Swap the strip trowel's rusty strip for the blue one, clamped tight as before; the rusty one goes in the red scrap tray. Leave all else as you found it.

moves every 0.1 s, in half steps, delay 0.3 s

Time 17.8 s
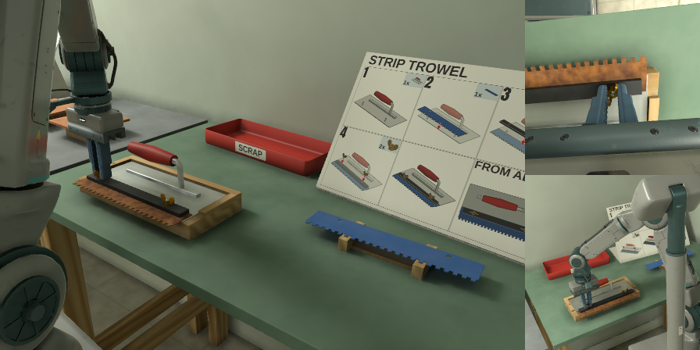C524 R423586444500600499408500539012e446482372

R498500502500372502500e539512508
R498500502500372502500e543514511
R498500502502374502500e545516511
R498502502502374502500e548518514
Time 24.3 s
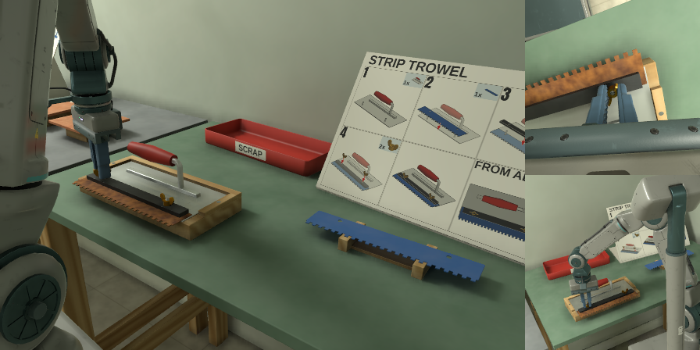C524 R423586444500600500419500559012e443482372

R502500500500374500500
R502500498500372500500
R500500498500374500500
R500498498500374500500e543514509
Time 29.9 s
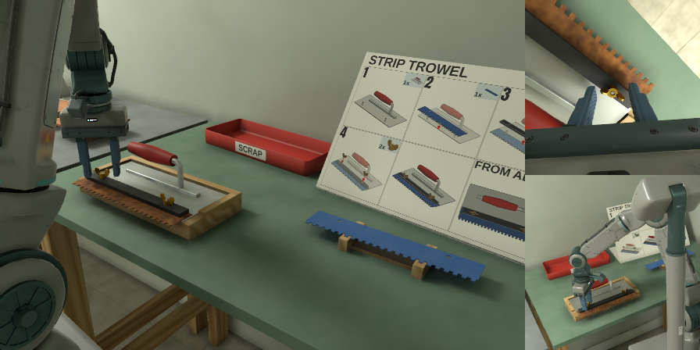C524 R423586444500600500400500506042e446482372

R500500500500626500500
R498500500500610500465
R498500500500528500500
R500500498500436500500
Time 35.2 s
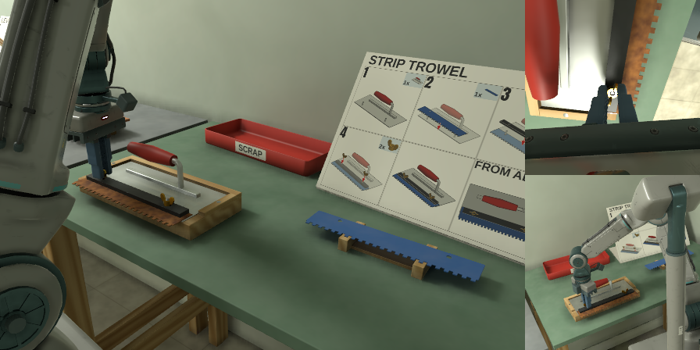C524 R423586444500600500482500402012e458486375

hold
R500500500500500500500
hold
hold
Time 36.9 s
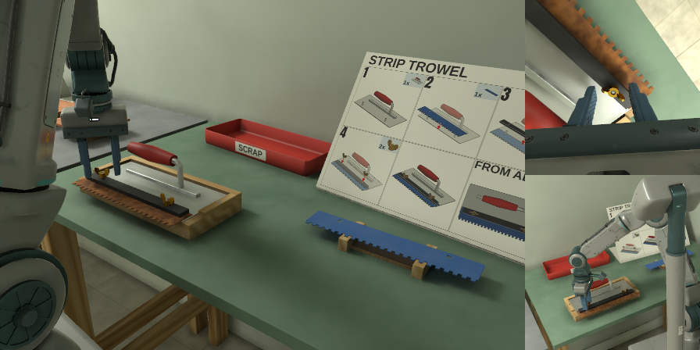C524 R423585444500600500400500494042e445482372

R498500498500626500500
R500500498500610500465
R500500500500528500500
R500500500500438500500
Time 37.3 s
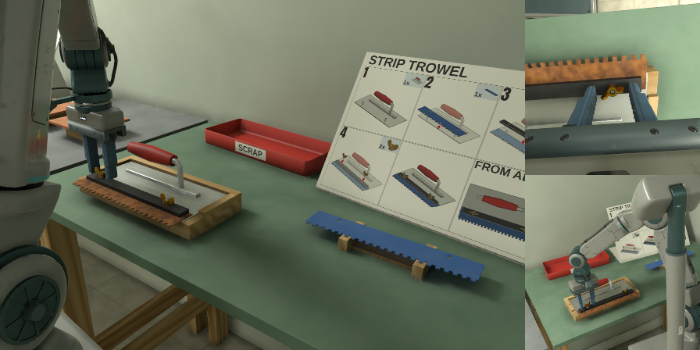C524 R423585444500600500433500574042e441481371

R502500500500388500500
R500500502500378500500
R500500502500376500500
R500500502500376500500e529506506
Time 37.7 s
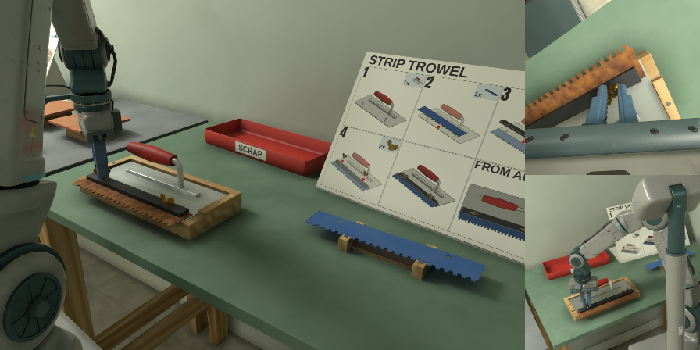C524 R423585444500600500435500576012e442481371

R500500502500376500500
R500500502500376500500
R500500500500376500500
R500500500500378500500
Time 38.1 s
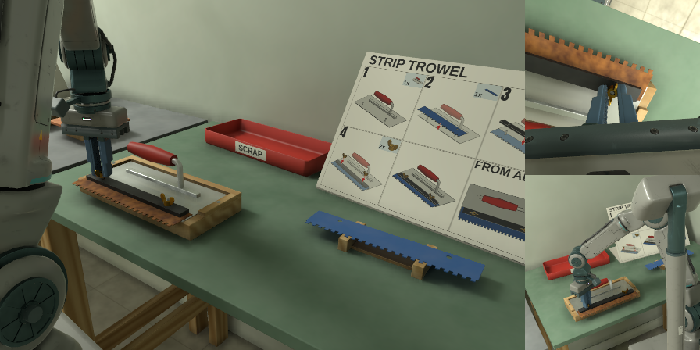C524 R423585444500600500400500499012e447482372

R500500500500378500500
R500500500500376502500e545516511
R500500500500376502500e551520512
R500500500500378500500e552522515
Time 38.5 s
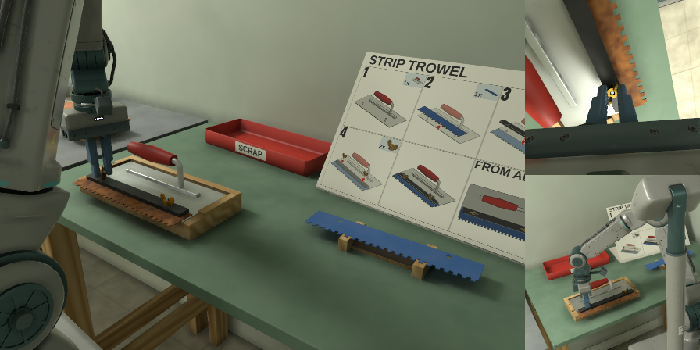C524 R423585444500600500436500423012e452484373

R500500500500378500500
R500500500500386500500
R502498500500426500500
R502496500500470500500
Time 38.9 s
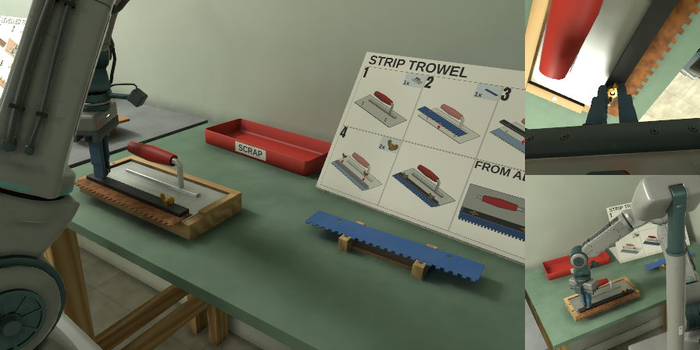C524 R423585444500600500518500402012e463488376

hold
hold
hold
R502488502
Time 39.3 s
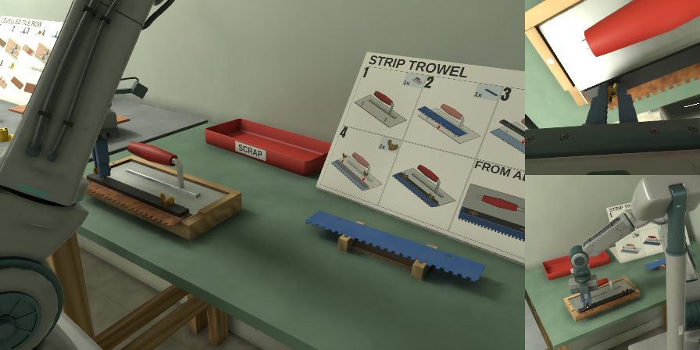C524 R423585444500600500559500419012e467490377

R502478511
R507486534
R512506553
R512530551
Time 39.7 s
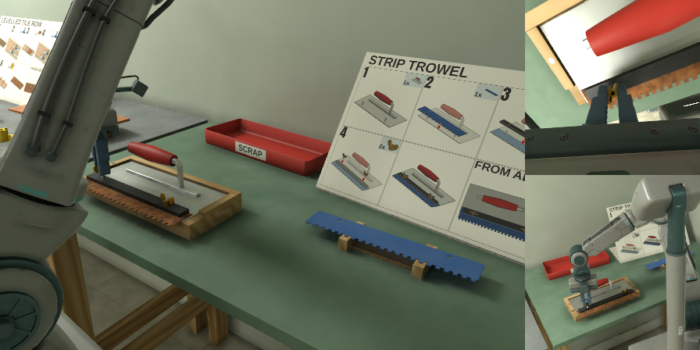C524 R424582445500600500559500419012e467490377

R507540534
R503532515
R503516507
R502506500
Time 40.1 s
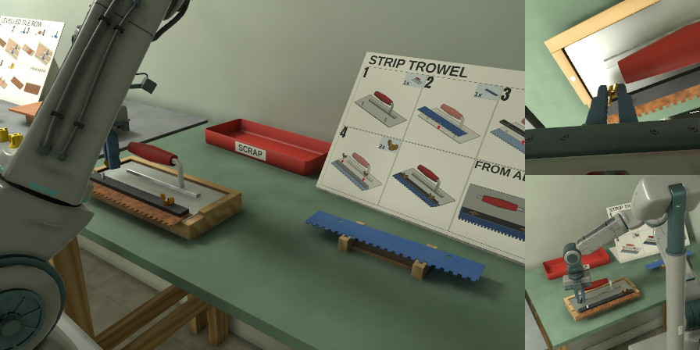C524 R426587454500600499559499419012e469496385

hold
hold
R500500500
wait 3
R500500500500500500515
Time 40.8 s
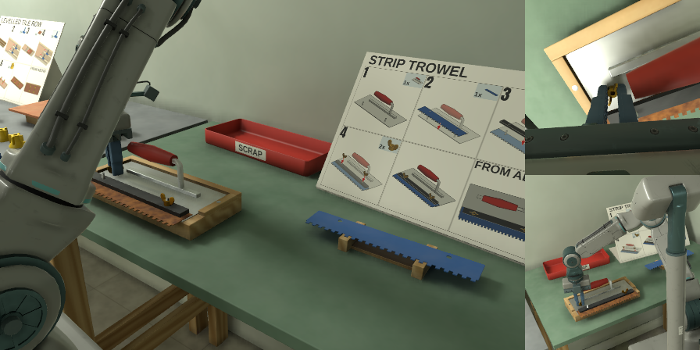C524 R426589455500600500559500419012e469497386

R500500500500500500512
hold
hold
hold
hold
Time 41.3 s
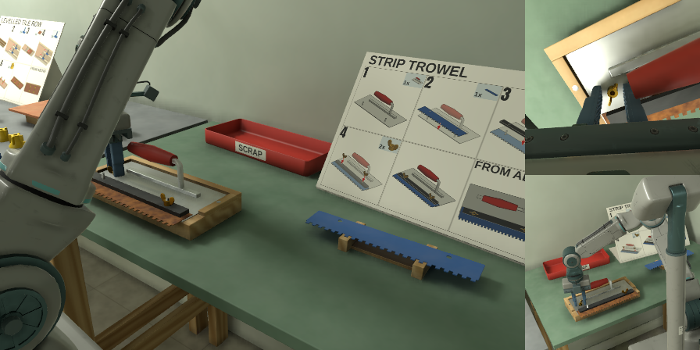C524 R426589455500600500559500419024e469497386

R498478500
R496456497500504500500
R495444476500528500500
R497452456500556500500
R499464445500580500500
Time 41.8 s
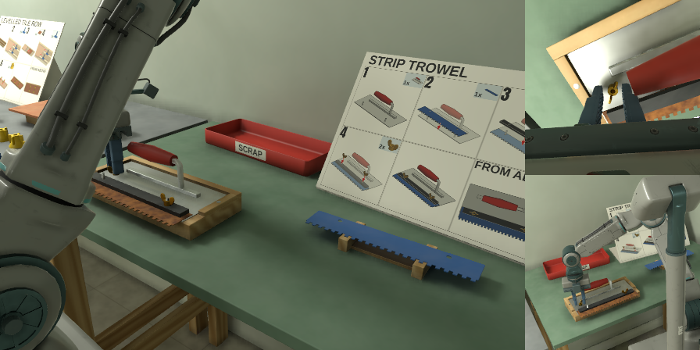C524 R426585455500600500558500418024e468495385

R507478446500594500505
R519490457500604500500
R529498467500610500500
R532500472498614500500
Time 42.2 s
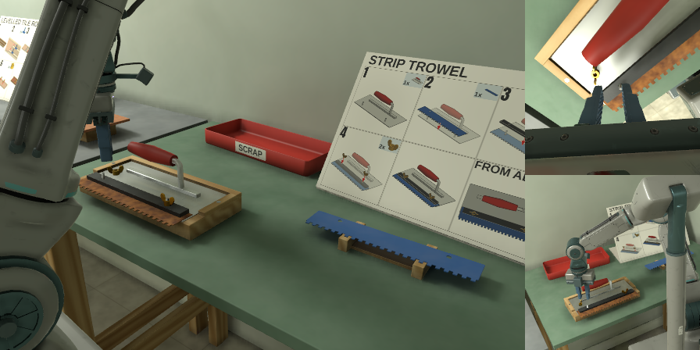C524 R426577446500600500510500401029e459485371

R532500472498614500500
R534498472500614500500
R536500473500614500503
R538498471500614500500
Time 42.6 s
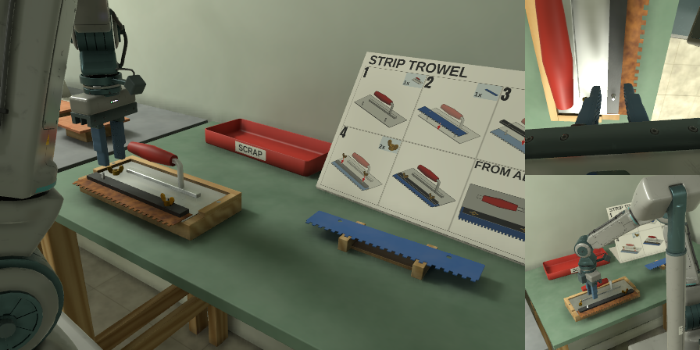C524 R432577439500600499436500423029e449479362

R538498473500614500500
R538498473500614500500
R538500473500614500504
R536500473500614500500
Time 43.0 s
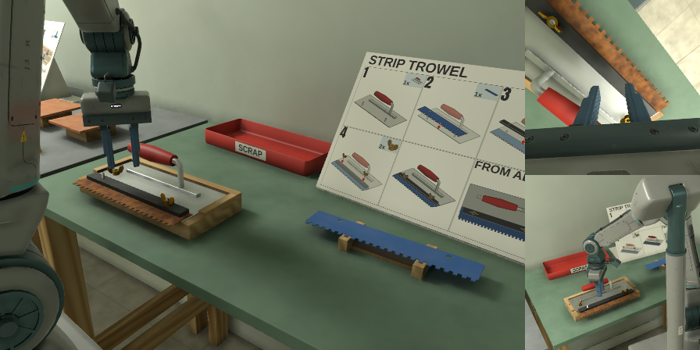C524 R439576433500600500400500494032e443477355

R534498472500614500500
R534498472498614500500
R537498471498614500503
R537500471500614500500
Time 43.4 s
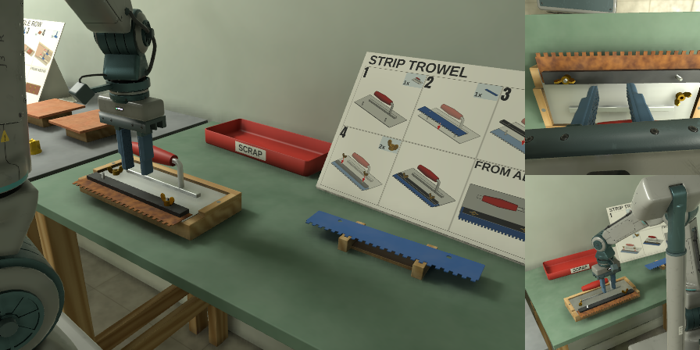C524 R447576428500600500427499568036e439476351

R536502473500614500500
R535500477500610500500
R533500478500602500503
R524498480500580500500
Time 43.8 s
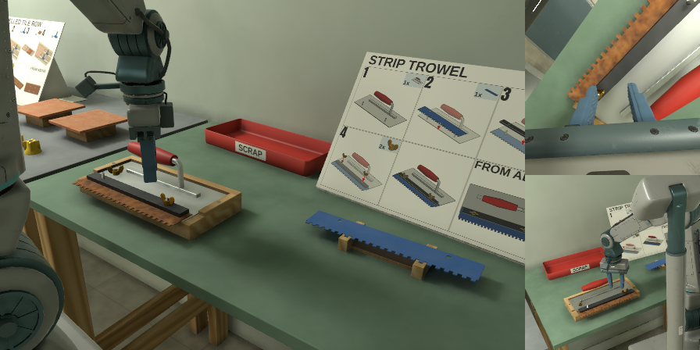C524 R454576422500600500500500600039e436475347

R517498487500554500500
R509500496500528500500
hold
R500500500
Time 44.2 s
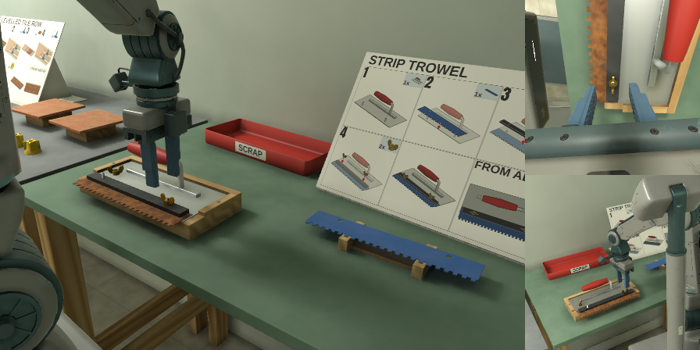C524 R459576418499600500555500584042e435475345

hold
R500502500
R500516500
R500532500
R500542500
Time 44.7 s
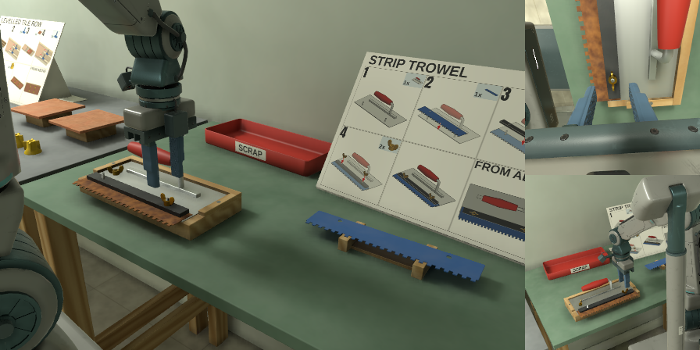C524 R460576418499600500559500581042e435475345

R498542498
R498532498
R500518498
R500506500
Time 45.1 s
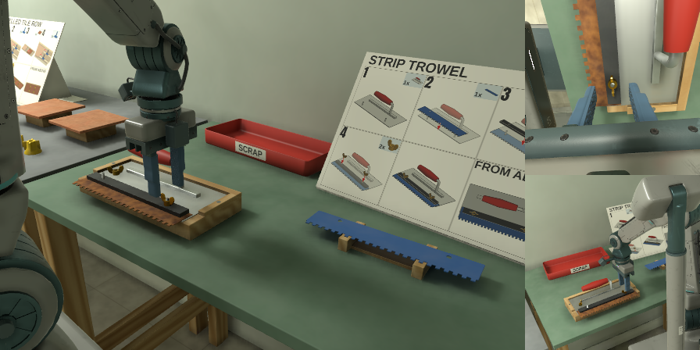C524 R460583418499600500558500581042e439475348

hold
hold
R500500500500500500465
hold
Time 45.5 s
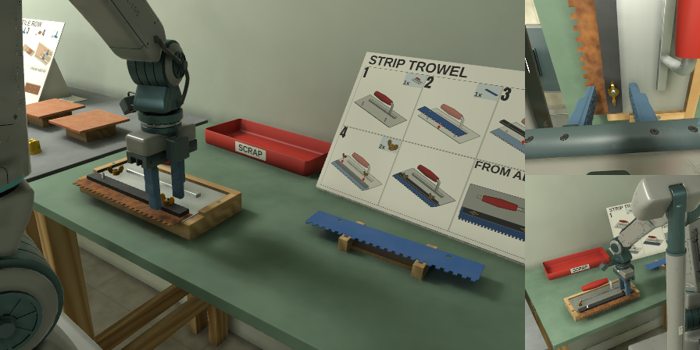C524 R459586418500600500558500581042e440476349

hold
hold
hold
hold
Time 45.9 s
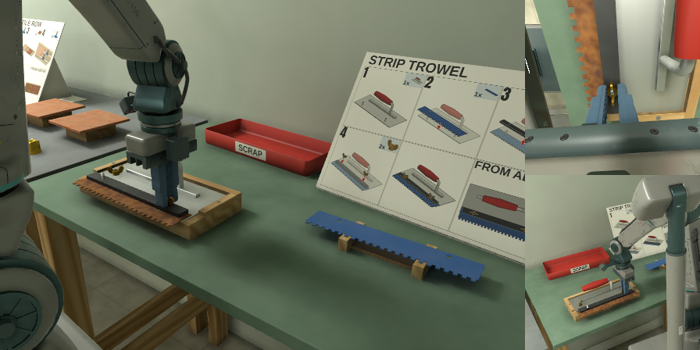C524 R459586418500600500558500581013e440476349

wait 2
R500500500500452500500
R500500500500400500500
R500500500500374500500
R502500500500374500500
R502500500500374500500
R502500500500374500500
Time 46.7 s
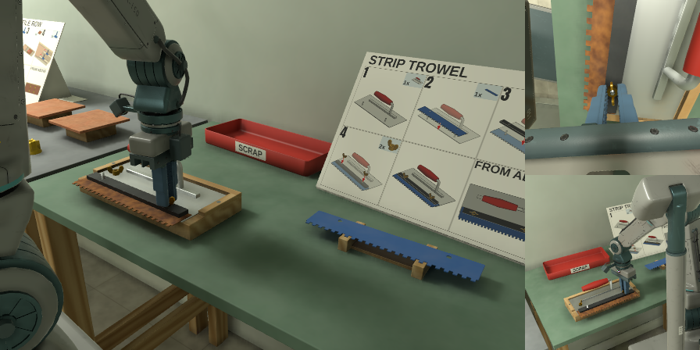C524 R459586418499600500518500598013e440476350

R502502500500372500500
R502502500500372500500e509500498
R502502500500374500500e509500496
R502502500502374500500e507500497
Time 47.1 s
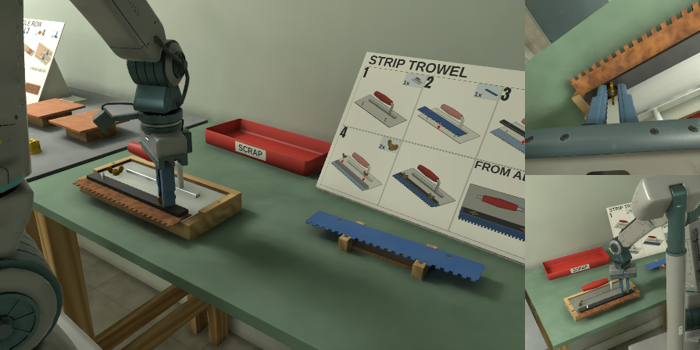C524 R459586418499600500435500576013e440476350

R500502500502372500500
R500502500500372500500
R502502500500374500500
R502502500500374500500
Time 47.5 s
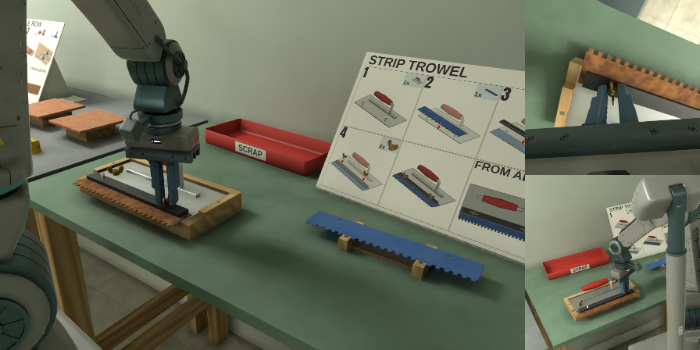C524 R460586418499600500400499496013e441476349

R502502500500374500500
R500504500500380500529
R500504500500422500500
hold
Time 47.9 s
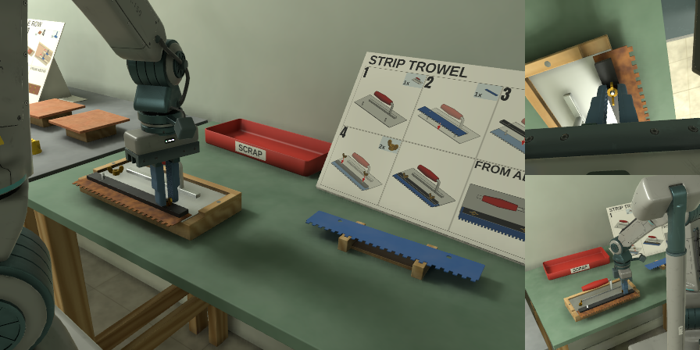C524 R460586418500600499441499419013e442476349

hold
R500498500500508500500
R500500500500550500500
R500500500500596498500
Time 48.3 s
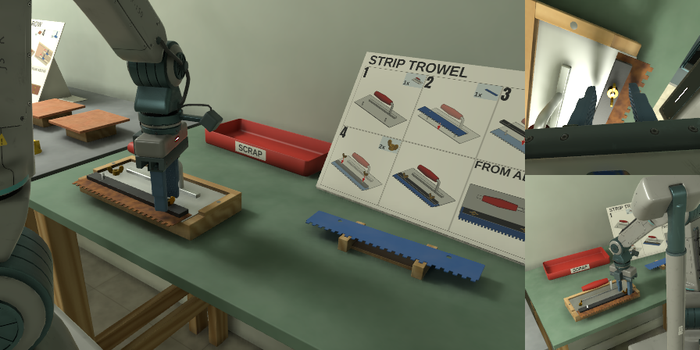C524 R460587418500600499483499402042e443476349

R500500500500620498500
R500498500500626500500
R502500500500626500500
R500502500500626500500
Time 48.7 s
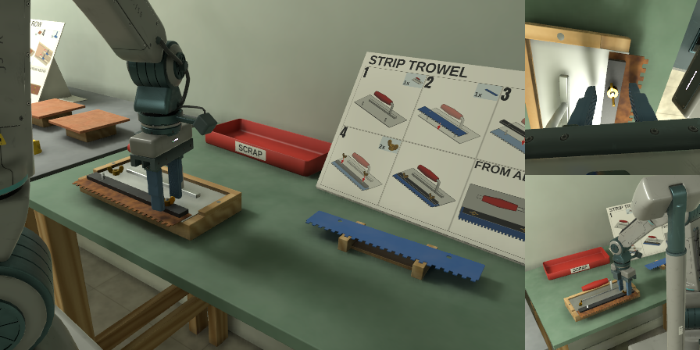C524 R460586418500600499442500418042e442476349

R500502500500626500500
R500500500500628500500
R500500500500628500500
R498500500500626500500
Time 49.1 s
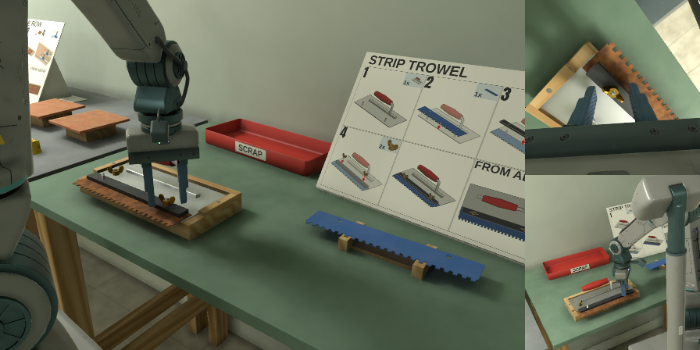C524 R460587418500600500400500494042e441476350

R500500500500626500500
R500498500500626500500
R500498500500626500500
R500498498500610500466
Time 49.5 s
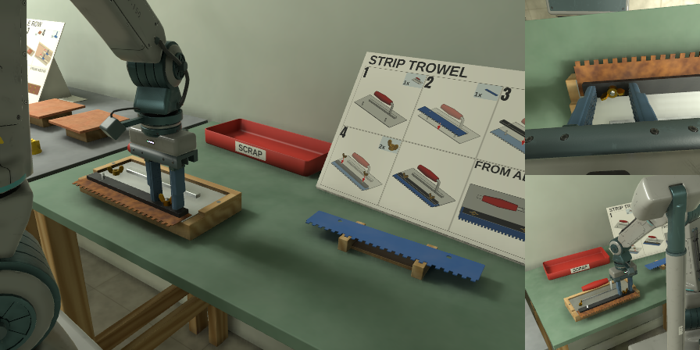C524 R459587418500600500433500574042e441476350

R500500500500526500500
R502500500500436500500
R502500500500384500500
R502500500500374500500
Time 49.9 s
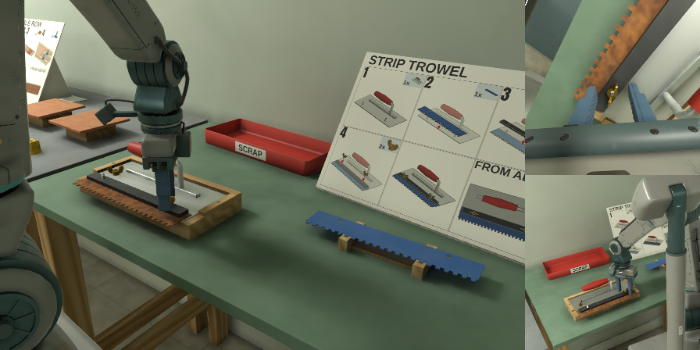C524 R459586418500600500506500600013e440476350

R502500500500374500500
R500500500500372500500
R500500500500372500500
R500502500500374500500e509500498
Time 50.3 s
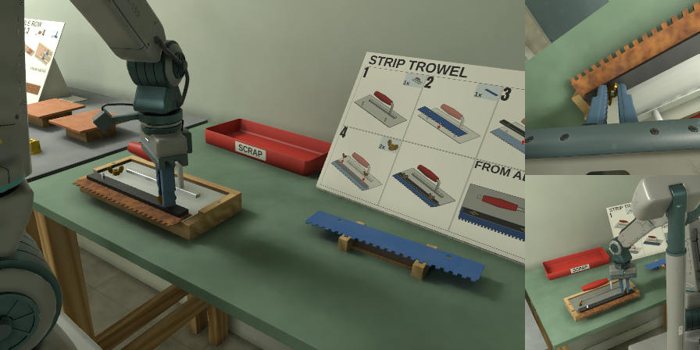C524 R460586418500600500434500575012e440476350

R500502500500374500500
R500502500500374500500
R500502500500372500500
R500502500500372500500
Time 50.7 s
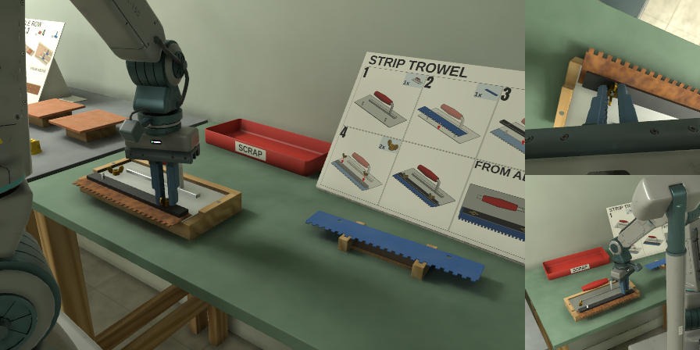C524 R460586418500600499400500496012e442476349

R500502500500374500500
R500502500500382500530
R500502500500424502500
R500502500500468500500
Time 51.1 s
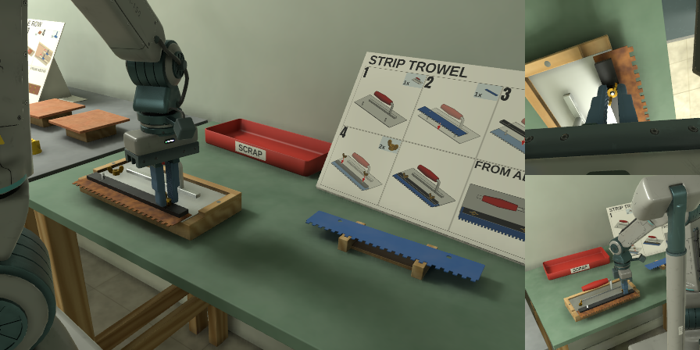C524 R460586418500600500442500419012e442476349

R500500500500494500500
hold
hold
hold
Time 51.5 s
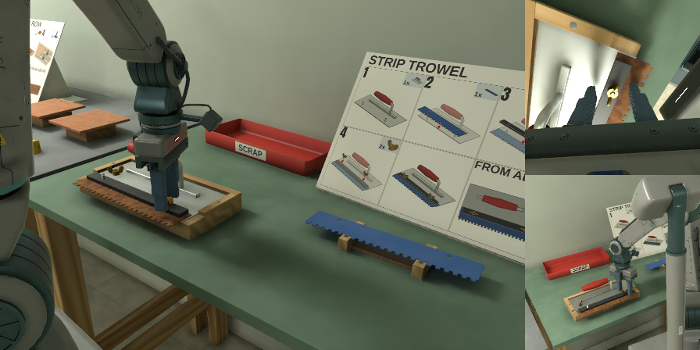C524 R460587418500600500483500401042e442476349

hold
R500500500500550500500
R500498500500600500500
R500498500500624500500
R502500500500626500500
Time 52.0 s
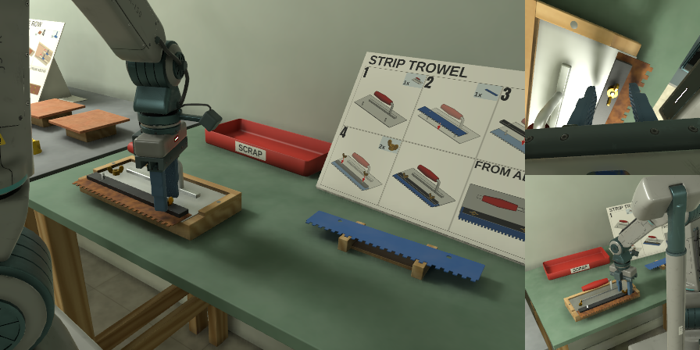C524 R460586418500600499481499402042e442476349

R502502500500628500500
R500502500500626500500
R500500500500626500500
R500498500500626500500
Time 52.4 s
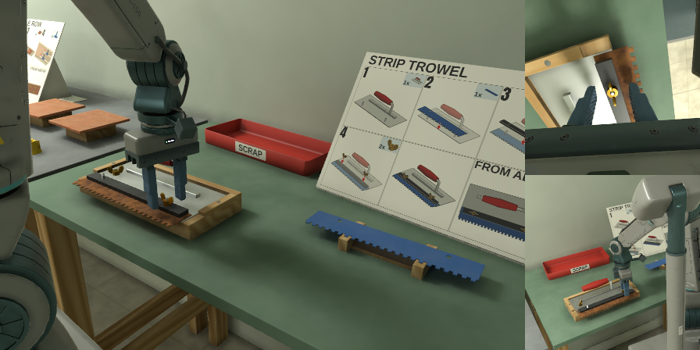C524 R460586418500600500413500451042e441476349

R500498500500626500500
R500500500500626500500
R500500500500628500500
R500500500500628500500
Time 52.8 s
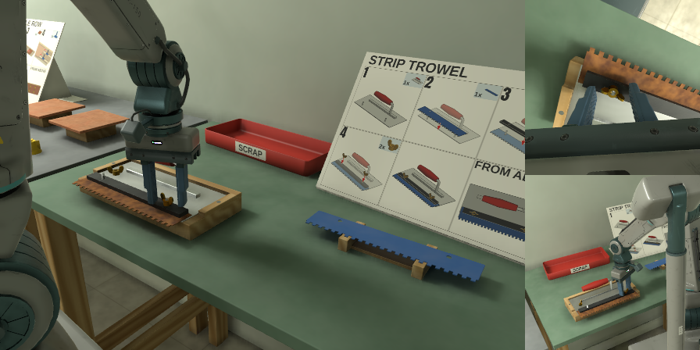C524 R460586418500600500407500538042e441476350

R500498500500626500500
R500498502500610500465
R500500500500526500500
R500500500500436500500
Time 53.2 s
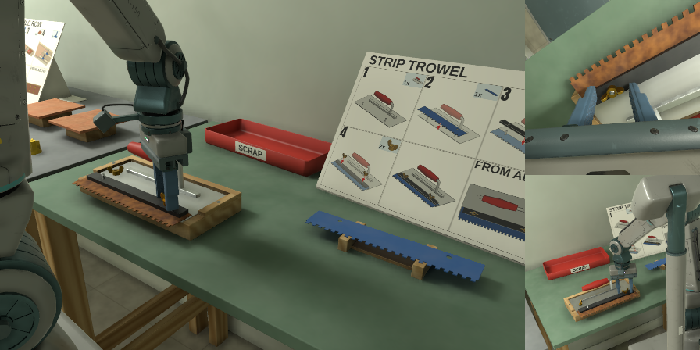C524 R460586418500600500472500596042e440476350

R500500500500384500500
R500500500500374500500
R500500500500372500500
R500500500500372500500
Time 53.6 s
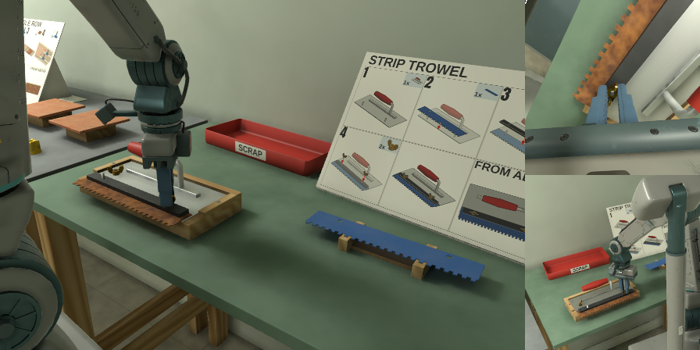C524 R460586418500600500474500596012e440476350

R500500500500374500500e509500498
R500500500500374500500
R500500500500374500500
R500500500500372500500
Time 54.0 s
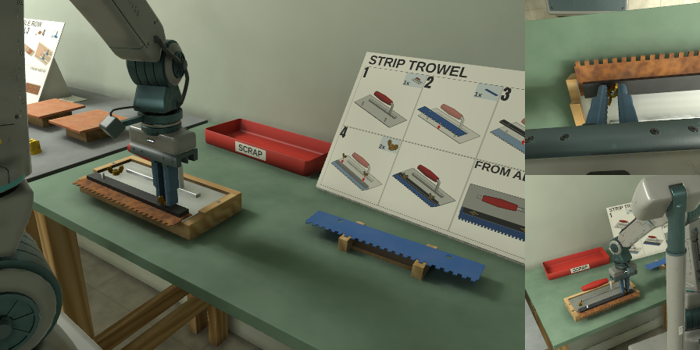C524 R460586418500600500408500539012e441476349

R500502502500374500500
R500502502500374500500
R500500502500374500500
R500500500500380500530
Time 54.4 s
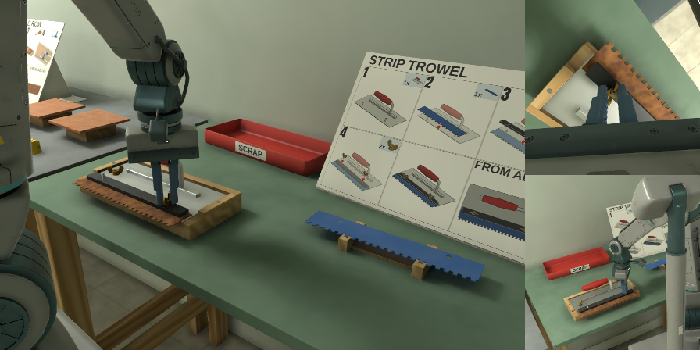C524 R460586418500600500412500452012e442476349

R500500500500422500500
hold
hold
R500500500500508500500
